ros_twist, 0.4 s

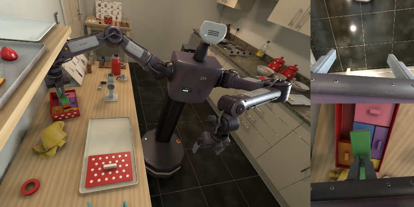R 182 -767 133, 0 1 -100, -64 77 1, 9. L 488 26 144, 0 0 -100, 0 100 0, 110. Base. Camera 855 -338 739, -74 13 -66, 2 99 17

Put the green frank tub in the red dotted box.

right_twist: {linear: {x: -0.068, y: -0.162, z: -0.019}, angular: {x: 0.01, y: 0.01, z: -0.45}}
right_gripper: {position: 0.000}
left_twist: {linear: {x: 0.001, y: 0.000, z: 0.000}, angular: {x: 0.00, y: 0.00, z: 0.00}}
left_gripper: {position: 0.110}
cmd_vel: {linear: {x: 0.000, y: 0.000}, angular: {z: 0.000}}
